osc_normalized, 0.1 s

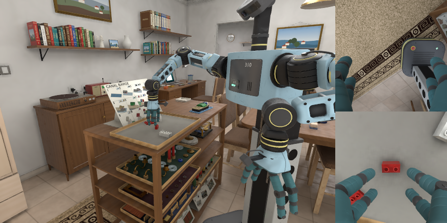R 422 -386 50, 0 1 -100, 47 88 1, 46, tips 18 -31 131, 19 31 131, -19 31 132, -19 -30 132. L 282 344 69, 0 0 -100, 0 -100 0, 112, tips 19 66 131, 19 -66 131, -19 -66 131, -19 66 131. Base. Camera 655 675 421, -28 -92 -27, -96 29 -2

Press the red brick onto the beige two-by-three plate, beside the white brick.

[0.000, -0.001, -0.028, -0.007, 0.001, -0.002, 0.18, 0.000, 0.000, 0.000, 0.000, 0.000, 0.000, 0.000, 0.000, 0.000, 0.000, 0.000, 0.000, 0.000, 0.000, 0.000, 0.000, 0.000, 0.000, -1.00, 0.000, 0.000, 0.000, 0.000, 0.000, 0.000, 0.000, 0.000, 0.000, 0.000, 0.000, 0.000, 0.000, 0.000, 0.000]
